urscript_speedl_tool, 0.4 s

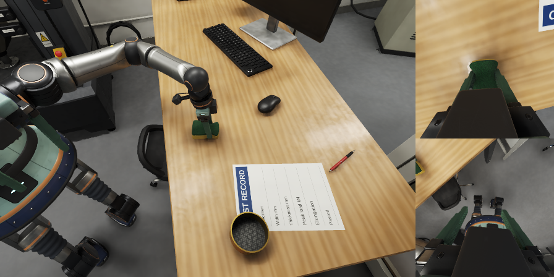R -303 340 185, 0 100 0, -49 0 -87, 80. L -2 625 478, 15 99 -1, -6 0 -100, 44. Camera 647, -1 82 57, 100 1 0

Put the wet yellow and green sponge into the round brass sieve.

speedl(in_tool([0.000, 0.000, 0.000, 0.00, 0.00, 0.00]), a=5) # right
rq_move(0) # right
speedl(in_tool([0.000, 0.126, 0.000, 0.00, 0.00, 0.00]), a=5) # left
rq_move(119) # left
